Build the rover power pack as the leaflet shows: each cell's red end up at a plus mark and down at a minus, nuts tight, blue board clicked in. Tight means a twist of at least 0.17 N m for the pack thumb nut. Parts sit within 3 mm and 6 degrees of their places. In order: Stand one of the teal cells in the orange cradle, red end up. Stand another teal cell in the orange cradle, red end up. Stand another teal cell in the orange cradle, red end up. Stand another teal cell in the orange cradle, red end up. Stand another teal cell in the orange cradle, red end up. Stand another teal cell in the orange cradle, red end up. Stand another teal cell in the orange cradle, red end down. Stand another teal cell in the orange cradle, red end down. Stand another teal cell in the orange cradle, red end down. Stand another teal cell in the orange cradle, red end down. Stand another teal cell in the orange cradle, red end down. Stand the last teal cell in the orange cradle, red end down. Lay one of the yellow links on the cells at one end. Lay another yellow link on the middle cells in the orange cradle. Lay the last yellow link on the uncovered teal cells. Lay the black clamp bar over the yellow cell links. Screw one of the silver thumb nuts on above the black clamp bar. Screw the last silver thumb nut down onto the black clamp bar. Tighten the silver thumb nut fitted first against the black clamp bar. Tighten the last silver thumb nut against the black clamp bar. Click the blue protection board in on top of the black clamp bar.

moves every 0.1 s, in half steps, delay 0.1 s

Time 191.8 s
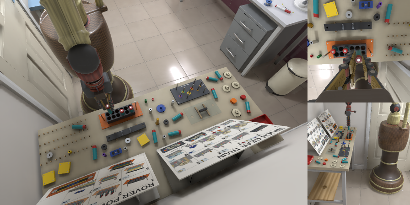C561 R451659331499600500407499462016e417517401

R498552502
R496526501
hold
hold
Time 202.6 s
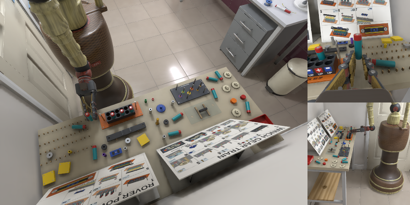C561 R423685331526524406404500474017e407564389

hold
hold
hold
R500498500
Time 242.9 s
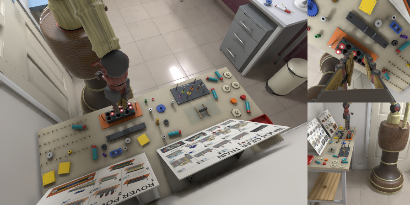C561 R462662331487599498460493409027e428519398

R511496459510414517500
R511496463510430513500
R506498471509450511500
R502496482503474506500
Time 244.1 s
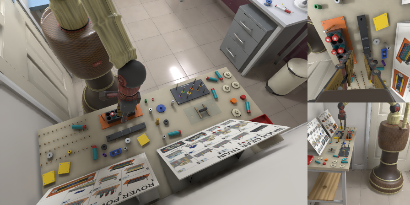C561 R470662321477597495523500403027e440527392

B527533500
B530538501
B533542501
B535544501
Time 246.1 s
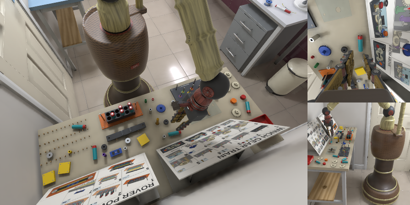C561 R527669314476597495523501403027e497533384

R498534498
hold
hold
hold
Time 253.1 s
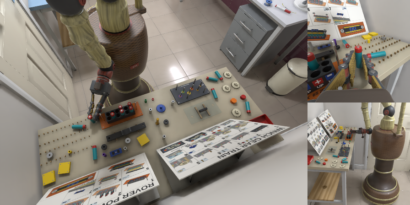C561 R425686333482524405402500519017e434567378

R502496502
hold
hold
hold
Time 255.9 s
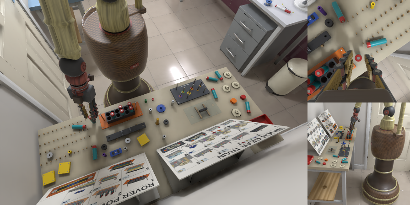C561 R424677329497598483402500518031e435517391

R499494496537500493500
R498496498521500497500
hold
hold
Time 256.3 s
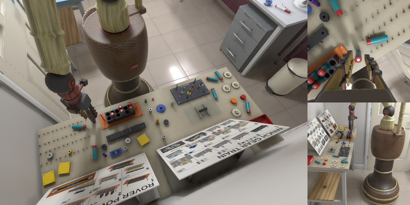C561 R424677328500600500402500518031e434519386

R501496504
hold
R502498502500500500469
hold
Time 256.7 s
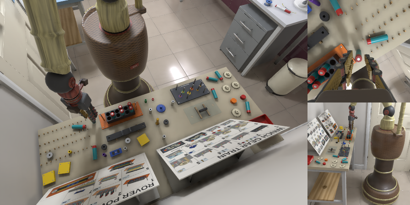C561 R424677329500600500402500518031e434519386

hold
R500496502
hold
hold
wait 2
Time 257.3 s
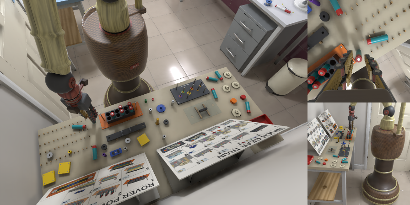C561 R424677329500600500402500518030e434520386

hold
hold
hold
hold
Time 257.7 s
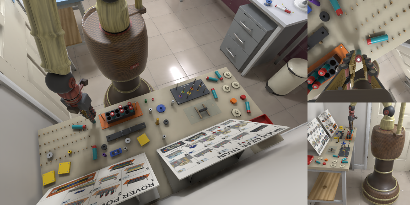C561 R424677329500600500402500518017e434520386

hold
R500480502
R499456504
R499422504500492500500
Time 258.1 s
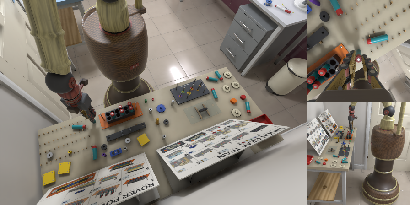C561 R424676329500600500402500518016e435519386

R501394504500482500500
R510390503500474500500
R525410509502468500500
R550440519502460500500
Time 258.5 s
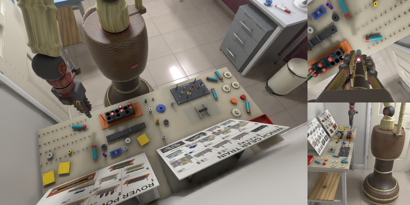C561 R425658329500600499400500507016e437509398

R579468529502452500500
R592490534500452500500
R592504534500458500500
R567520527500470498500
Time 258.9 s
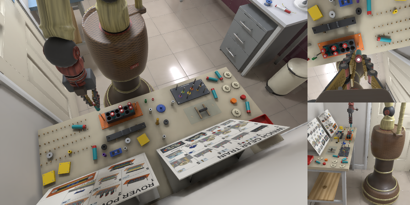C561 R441650335499600500404499472016e446503407

R536534517500484498500
R513532508
hold
hold
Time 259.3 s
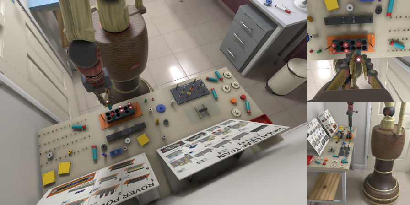C561 R449657337500600500407500462016e448505404

R499496504
hold
R500508502
R500526500
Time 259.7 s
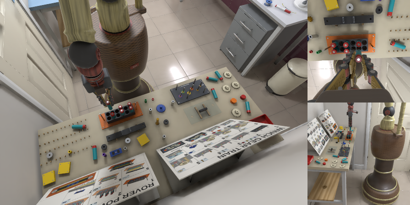C561 R449657337500600500407500462016e448506403

R500540500
R500542502
R500530502
R499512504
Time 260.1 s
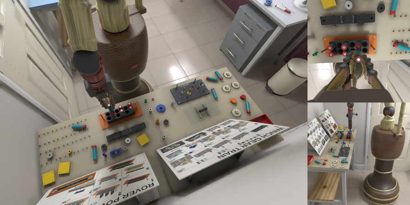C561 R449664337500600500407500462016e448509399

hold
hold
hold
hold
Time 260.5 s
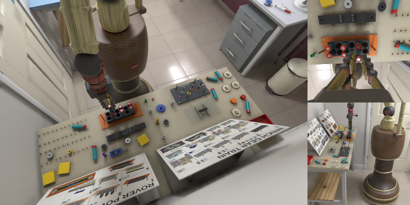C561 R449666337500600500407500462016e448510397

hold
R499500504
R499502504
R499504504
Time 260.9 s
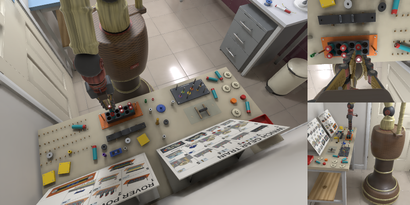C561 R448667337500600500407500462016e448510397

R500504502
R502506502
R502506502
R500506502
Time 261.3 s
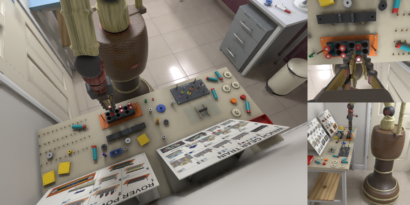C561 R448668337500600500407500462016e448511396

R500506502
R499506504
R501506504
R501506504
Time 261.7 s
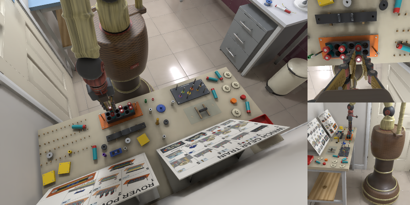C561 R448670337500600500407500462016e448513394

R500506502500500500510
R500502502500500500507
hold
hold
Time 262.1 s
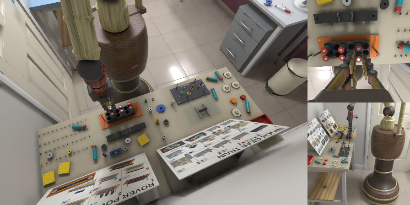C561 R448672337500600500407500462016e448513393

hold
hold
hold
hold
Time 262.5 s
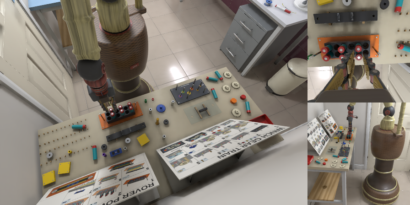C561 R448672337500600500407500462023e448513394

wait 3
R499496504
hold
hold
R499494504
R498474502500502498500
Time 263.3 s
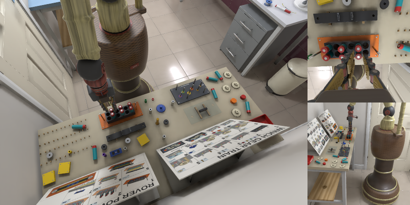C561 R448672338500600500407500462023e448513394

R492452499500510498500
R473446490501532496500
R452456484503556492500
R434474477508576489500
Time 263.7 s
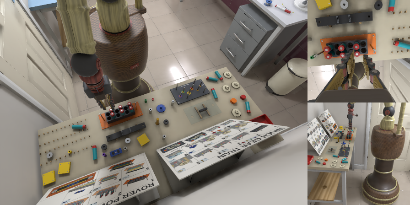C561 R445663336502600500403502477023e444509398

R431488475510586487500
R433496473510588487500
R435496475509588489500
R436496478511588489500
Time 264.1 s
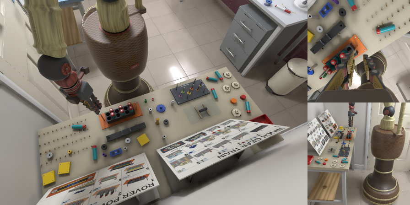C561 R430662330513599502408511537023e434512394

R436496478514590488500
R435500475516588488500
R433504475518586488500
R436520478518580488500
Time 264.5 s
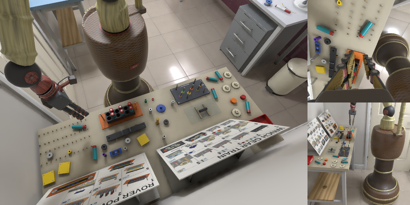C561 R418662325522598502443511582023e426515391

R446534481515574490500
R469548490513554492500
R486548496509536495500
R498532502504518499500
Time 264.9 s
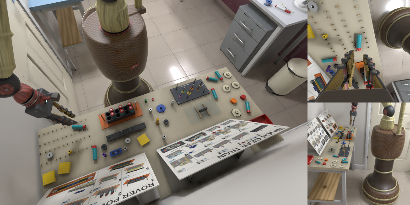C561 R407670321531595501495501600023e414525383

R501510504
Re496500487
hold
hold
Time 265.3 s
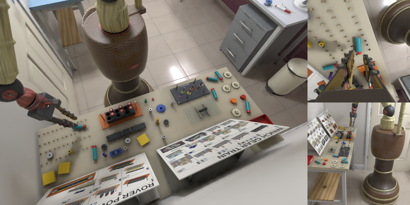C561 R407673321531595500500500600023e414526383

R500530502500496500500
R500560502500494500500
R501574504
R500560502
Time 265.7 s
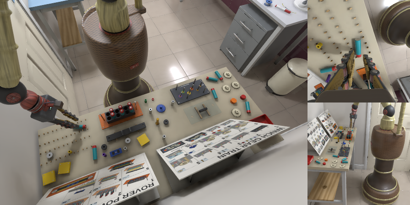C561 R407679321531595501498499600023e412530379

R499534504
hold
hold
R502496502498500500477
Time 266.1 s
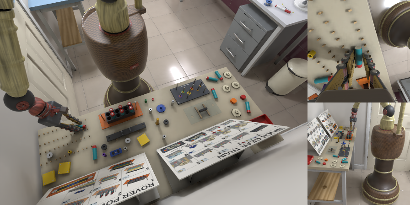C561 R407688321531595501497500600023e411536376

hold
hold
hold
hold
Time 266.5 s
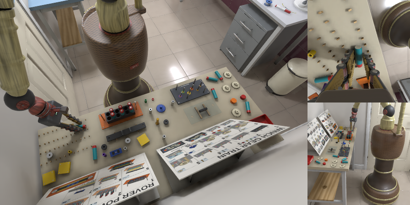C561 R407688321531595501497500600023e411536376

hold
hold
hold
hold
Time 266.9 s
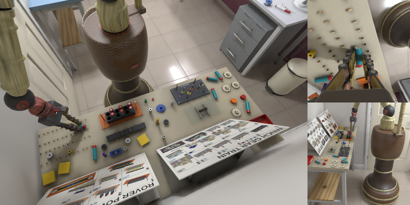C561 R407688321531595501497500600017e411536376

hold
R499472504
R499448504500498502500
R502426502497492510500
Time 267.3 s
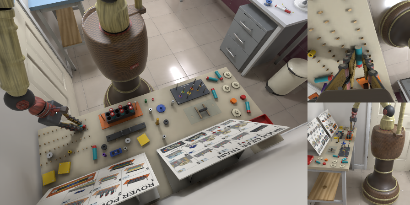C561 R407685321531595500497501600017e412532378

R507424505496484518500
R511428506492468533500
R515440506486454545500
R519450507474448545500
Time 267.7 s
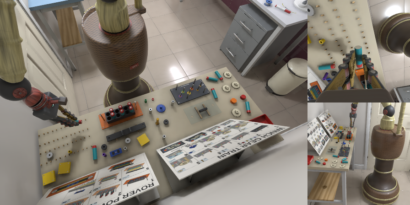C561 R408671322515599499480504598017e423519386

R523460511463448537500
R526470516453450532500
R530480518448450529500
R534488517448450529500e523486541
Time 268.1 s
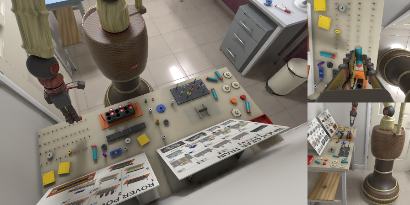C561 R413664323492596472445519581017e433509401

R534496517447452531500e516504516
R530506514451460534500
R529514510455464532500
R519520492457468535500
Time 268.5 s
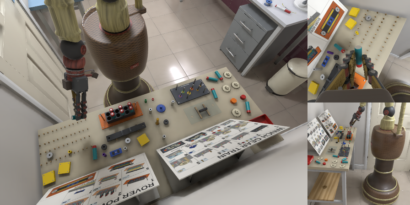C561 R419664326487580441420527554017e435511402

R511526479459472535500
R508536489459476537500
R509542509456478541500
R510544530459482537500
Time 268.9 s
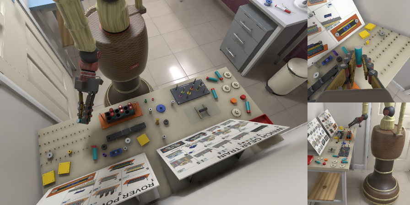C561 R422669323485555418406517529017e434527390

R507542535468488532500
R503548525479494519500
R500554512
R499536504
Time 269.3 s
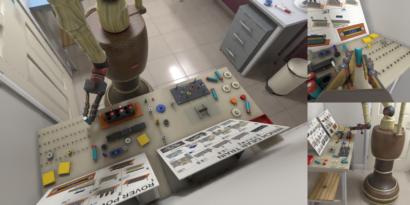C561 R423679328483532407402501518017e432554378

R499512504
hold
hold
R502498502
